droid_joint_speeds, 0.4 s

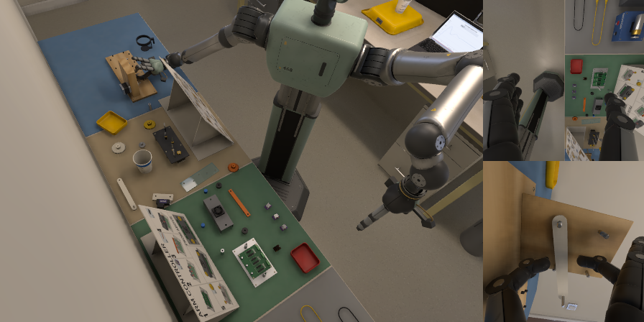R joints -44 23 46 51 9 56 34, 82 -801 945, 82 -57 0, 17 25 95, 37, tips 0 -28 129, 23 101 130, 0 26 131, -23 103 129. L joints 144 35 -144 85 -78 43 -96, 560 363 1327, 0 0 -100, 77 -63 0, 126, tips 0 76 145, 23 -74 147, 0 -74 147, -23 -74 147. Torso joints 899. Base. Camera 1077 73 2160, -52 -14 -84, -38 92 8

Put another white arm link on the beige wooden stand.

[-0.14, -0.14, 0.11, 0.19, -0.02, 0.11, 0.12, 0.46, 0.000, -0.031, 0.035, 0.000, 0.000, 0.000, 0.000, 0.030, 0.035, 0.000, 0.000, 0.000, -0.01, -0.01, 0.00, -0.01, 0.00, 0.00, 0.00, 0.00, 0.000, 0.000, 0.000, 0.000, 0.000, 0.000, 0.000, 0.000, 0.000, 0.000, 0.000, 0.000, 0.000, 0.000, 0.000, 0.000]
